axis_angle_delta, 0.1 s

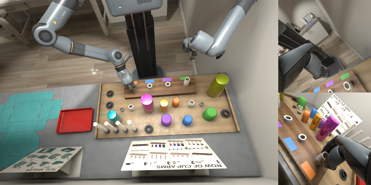R 371 -105 106, 2 3 -100, 95 30 2, 22, tips 15 24 124, 25 63 124, 6 61 124, -14 43 56. L 323 259 271, 2 -1 -100, 100 0 2, 42, tips 17 -17 123, 26 -76 124, 6 -77 125, -13 -40 67. Base. Camera 848 23 948, -44 -9 -89, 9 99 -14

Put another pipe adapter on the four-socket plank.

right position: 0.0 0.1 -0.2; rotation: -0.02 -0.01 -1.00 28.0; gripper: 0.6; thumb: 0.5 1.9 -0.5; index: -0.1 -0.6 -0.2; middle: 0.0 -0.4 -0.1; ring: 0.0 0.0 0.0
left position: 0.1 0.1 -0.1; rotation: -0.43 0.90 0.05 0.1; gripper: 4.3; thumb: 0.1 0.0 0.0; index: 0.0 0.0 0.0; middle: 0.0 0.0 0.0; ring: 0.0 0.0 -0.1
base: 0.0 0.0 0.0
